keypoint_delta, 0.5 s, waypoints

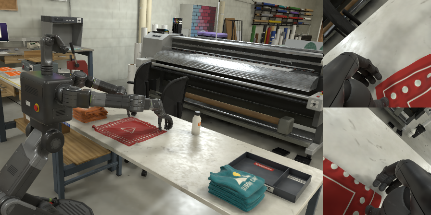R 56 755 1842, 0 100 0, 66 0 75, 36, tips 15 21 124, 21 73 125, 4 73 125, -13 73 121, -28 75 109. L -186 754 2076, 0 100 0, -66 0 -75, 34, tips 15 -22 124, 21 -72 125, 4 -72 125, -12 -72 122, -28 -74 109. Base. Camera 778, 2 31 95, 100 -6 0

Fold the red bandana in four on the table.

R500509499497501498503501504t500500500i500500500m500500500r500500500l500500500 L500510500498501497504501503t500500500i500500500m500500500r500500500l500500500 B500500500
